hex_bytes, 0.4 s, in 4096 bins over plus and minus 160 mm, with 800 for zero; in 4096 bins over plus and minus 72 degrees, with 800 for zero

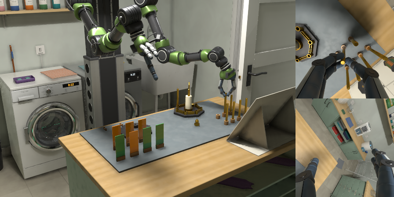R 20 279 1197, 40 59 -70, -7 -74 -67, 126, tips 0 -75 146, 12 74 147, -12 74 147. L 444 571 1736, 0 100 0, 93 0 -37, 1, tips 0 9 145, 12 -9 147, -12 -9 147. Base. Camera 1573, -1 32 95, 100 2 0

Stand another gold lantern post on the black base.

8008008008008008000008008008008008008008008008008017FD7E9800800800FFF8008008008008008008007E280D800800800
